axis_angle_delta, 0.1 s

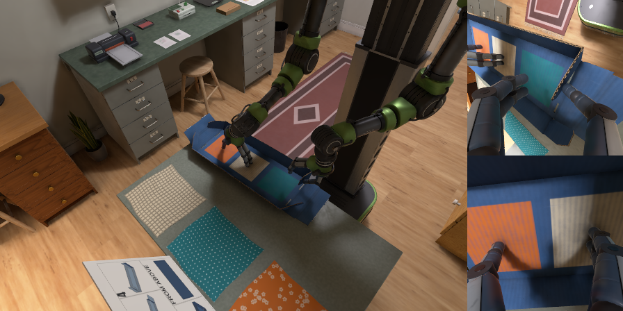R 504 -264 16, 0 1 -100, -8 100 1, 126, tips 0 -75 145, 12 74 147, -12 74 146. L 439 21 70, 15 -52 -84, -22 81 -54, 53, tips 0 36 146, 12 -34 147, -12 -34 147. Base. Camera 1009 341 950, -40 -50 -77, -72 69 -7

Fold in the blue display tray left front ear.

right position: -0.1 0.0 -0.8; rotation: -0.96 0.15 -0.22 0.3; gripper: 11.7; thumb: 0.0 0.8 0.3; index: 0.0 -0.8 0.3; middle: 0.0 -0.7 0.3
left position: 0.1 -1.7 -0.2; rotation: 0.24 0.05 -0.97 2.1; gripper: 5.3; thumb: 0.0 -0.1 0.0; index: 0.0 0.0 0.0; middle: 0.0 0.0 0.0
base: 0.0 0.0 0.0
